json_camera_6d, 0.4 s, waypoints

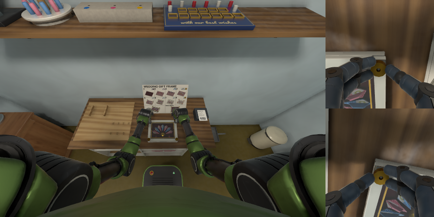R 118 105 1016, 1 57 82, 32 78 -54, 14, tips 0 -16 145, 12 14 146, -12 15 146. L -121 107 1015, -1 56 83, 10 -83 55, 15, tips 0 17 145, 12 -14 145, -12 -17 146. Base. Head 0 57. Camera 1786, 0 -53 -85
{"right": {"position": [0.118, 0.105, 1.016], "rotation": [0.947, -0.269, 0.175, 0.321, 0.777, -0.541], "gripper": 0.014, "thumb": [0.000, -0.016, 0.145], "index": [0.012, 0.014, 0.146], "middle": [-0.012, 0.015, 0.146]}, "left": {"position": [-0.121, 0.107, 1.015], "rotation": [-0.994, -0.092, 0.050, 0.104, -0.826, 0.555], "gripper": 0.015, "thumb": [0.000, 0.017, 0.145], "index": [0.012, -0.014, 0.145], "middle": [-0.012, -0.017, 0.146]}, "base": [0.000, 0.000, 0.000], "head": [-0.002, 1.001]}

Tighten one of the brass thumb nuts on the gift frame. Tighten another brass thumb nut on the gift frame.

{"right": {"position": [0.119, 0.104, 1.016], "rotation": [0.949, -0.267, 0.168, 0.315, 0.783, -0.537], "gripper": 0.014, "thumb": [0.000, -0.017, 0.145], "index": [0.012, 0.016, 0.146], "middle": [-0.012, 0.016, 0.146]}, "left": {"position": [-0.120, 0.107, 1.015], "rotation": [-0.994, -0.092, 0.060, 0.110, -0.825, 0.554], "gripper": 0.015, "thumb": [0.000, 0.018, 0.145], "index": [0.012, -0.015, 0.145], "middle": [-0.012, -0.018, 0.146]}, "base": [0.000, 0.000, 0.000], "head": [-0.001, 1.001]}
